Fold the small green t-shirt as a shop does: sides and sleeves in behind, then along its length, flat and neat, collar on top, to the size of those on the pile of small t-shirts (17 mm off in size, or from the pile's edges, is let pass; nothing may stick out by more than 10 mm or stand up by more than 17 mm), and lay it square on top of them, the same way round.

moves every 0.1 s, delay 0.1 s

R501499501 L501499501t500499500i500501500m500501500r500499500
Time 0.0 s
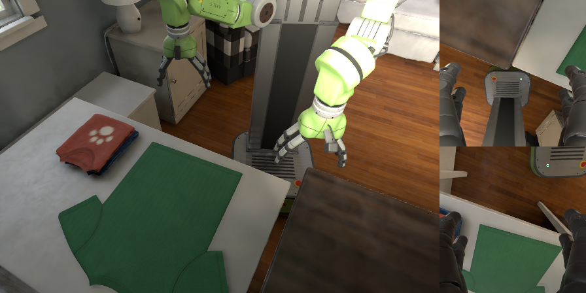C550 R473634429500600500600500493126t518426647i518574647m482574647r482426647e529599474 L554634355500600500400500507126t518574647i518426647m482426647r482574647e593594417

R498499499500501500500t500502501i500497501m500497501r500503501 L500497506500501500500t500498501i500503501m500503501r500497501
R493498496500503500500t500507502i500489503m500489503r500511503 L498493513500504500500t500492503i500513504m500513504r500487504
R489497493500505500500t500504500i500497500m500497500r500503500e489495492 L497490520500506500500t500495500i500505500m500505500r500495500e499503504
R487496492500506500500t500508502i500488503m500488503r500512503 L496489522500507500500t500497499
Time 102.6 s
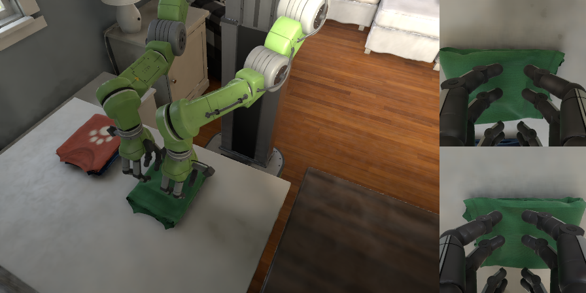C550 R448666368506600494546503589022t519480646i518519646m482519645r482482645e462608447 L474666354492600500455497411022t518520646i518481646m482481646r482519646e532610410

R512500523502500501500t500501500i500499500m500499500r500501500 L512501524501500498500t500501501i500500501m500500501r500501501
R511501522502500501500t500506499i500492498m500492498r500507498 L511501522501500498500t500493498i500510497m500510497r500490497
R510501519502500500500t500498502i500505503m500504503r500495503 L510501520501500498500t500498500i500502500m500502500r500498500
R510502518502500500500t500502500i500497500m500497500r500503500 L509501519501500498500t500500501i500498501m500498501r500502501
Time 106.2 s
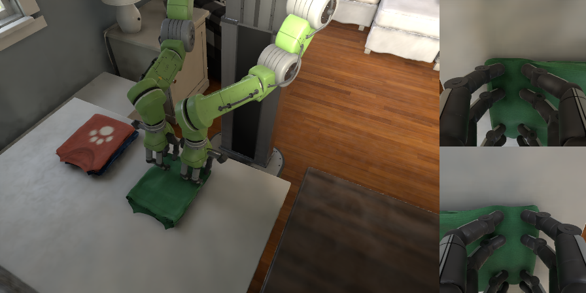C550 R457677385504600499545499589020t519482647i518518647m482518646r482482647e467615462 L483677372497600501454500411020t519518646i518482647m482482646r482518646e542617423

R500489500 L500489499
R500490498i500499500 L500490498t500499500m500501500r500499500
R499492497 L499492497t500499499m500501500r500499500
R496493493 L496493493i500500499
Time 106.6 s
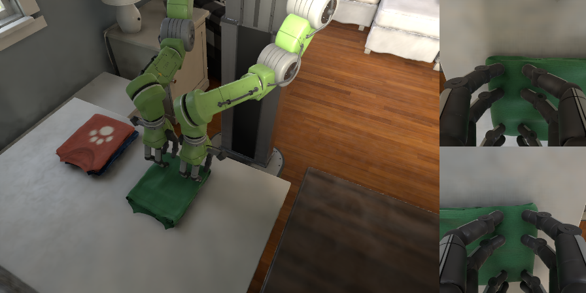C550 R457673384503600499546500589021t519482647i518519647m482518646r482482647e467614461 L483673371497600502454500411021t518519647i518482647m482481647r482519647e542616422

R494495489 L494495488
R492496485 L493496485
R492497484 L492498484
R492498484 L491499484
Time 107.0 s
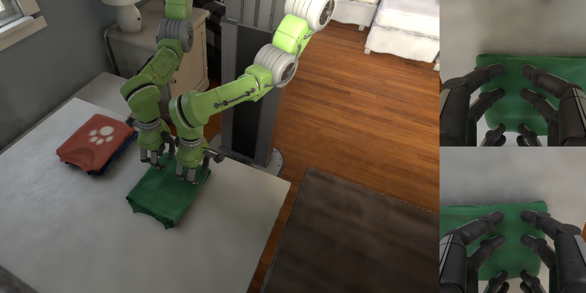C550 R455671380503600499546499589020t519482647i518518647m482518646r482482647e466613457 L481671367497600502454500411020t518518646i518482646m482482647r482518646e538614419

R492500484 L492500485
R492503485 L493502486
R493504487 L493504487
R495505491 L495505490500499500500
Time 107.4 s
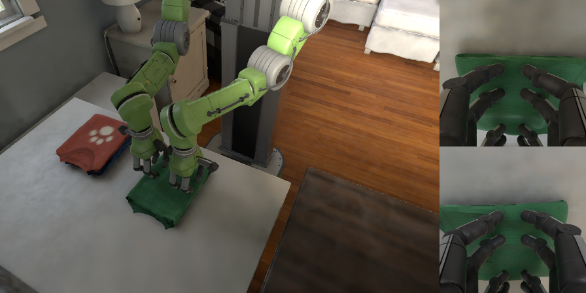C550 R451672373503600499546499589020t519482647i518518647m482518646r482482647e464610449 L477672360497600502454500411020t518518646i518482646m482482647r482518646e534612413

R497505495 L497506494
R499508498 L499507498
R500509499 L500509500
R500509500 L500509500
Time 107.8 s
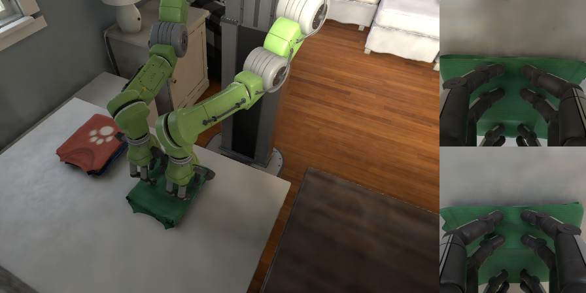C550 R449675370503600499546499589020t519482647i518518647m482518646r482482647e463610446 L475675356498600502455501411020t518518646i518482646m482482647r482518646e531611410

R500508501 L500509500
R500506501r500500499
L501503501
Ri500501500 L501502501t501501501i500500501
